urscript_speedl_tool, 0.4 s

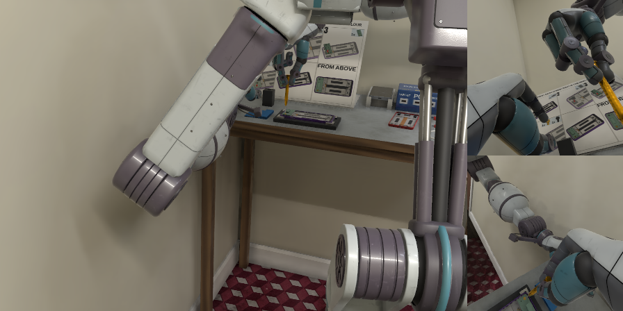R 166 309 1400, -2 100 -4, -98 -2 -21, 0, tips 22 49 153, 25 67 154, 9 56 79. L 85 352 1495, 44 36 82, 4 91 -42, 12, tips 22 -35 154, 23 -82 155, 9 -54 92. Base. Camera 1254, 1 37 93, 100 -3 0

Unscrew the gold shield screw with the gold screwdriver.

speedl(in_tool([0.001, -0.001, 0.004, 0.00, 0.00, -0.07]), a=5) # right
rq_move(255) # right
set_thumb([0.000, 0.000, 0.000]) # right
set_index([0.000, 0.000, 0.000]) # right
set_middle([0.000, 0.000, 0.000]) # right
speedl(in_tool([0.000, 0.000, 0.000, 0.00, 0.00, 0.00]), a=5) # left
rq_move(228) # left
set_thumb([0.000, 0.000, 0.000]) # left
set_index([0.000, 0.000, 0.000]) # left
set_middle([0.000, 0.000, 0.000]) # left
set_base([0.000, 0.000, 0.000])
